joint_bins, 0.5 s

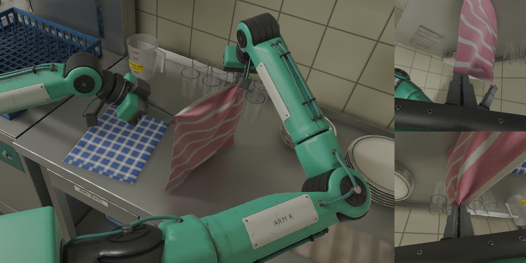R joints 51 83 -24 99 76 -94 27, 542 -626 285, 42 -13 -90, 31 95 0, 2. L joints 90 -13 -78 80 95 -48 -9, 434 -396 285, -13 -80 -58, 99 -17 1, 3. Torso joints 616. Camera -153 -229 831, 66 -28 -69, -31 -95 9

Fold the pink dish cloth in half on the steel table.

161 81 120 123 106 100 115 9 137 153 124 157 106 132 173 10 128
